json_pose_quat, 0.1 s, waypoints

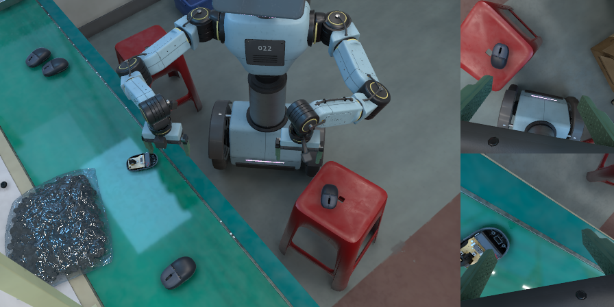R 517 -270 821, 0 0 -100, 0 100 0, 110. L 502 137 808, 0 0 -100, 0 -100 0, 110. Camera 1218 102 1928, -53 -13 -84, -13 99 -7
{"right": {"position": [0.517, -0.270, 0.821], "rotation": [0.000, 0.000, -1.000, 0.000], "gripper": 0.110}, "left": {"position": [0.502, 0.137, 0.808], "rotation": [0.000, 1.000, 0.000, 0.000], "gripper": 0.110}}

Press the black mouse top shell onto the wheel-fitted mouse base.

{"right": {"position": [0.517, -0.271, 0.822]}, "left": {"position": [0.502, 0.137, 0.806]}}
